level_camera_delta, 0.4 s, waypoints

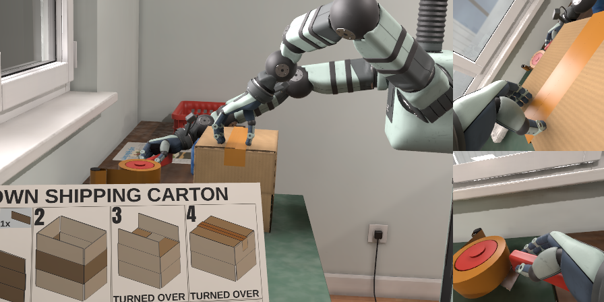R -193 434 1765, -31 56 -77, -93 0 37, 16, tips 11 22 105, 19 51 105, 4 51 105, -10 50 100. L 34 308 1519, 0 100 0, 97 0 -22, 48, tips 11 -9 105, 18 -70 105, 3 -69 105, -10 -71 102. Base. Camera 1274, 1 22 98, 100 -4 0

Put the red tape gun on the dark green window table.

R505507501497500500485t507543476i497477488m500491496r500492498 L501503500500500500501t502500500i500500500m500499500r500500500 B500500500
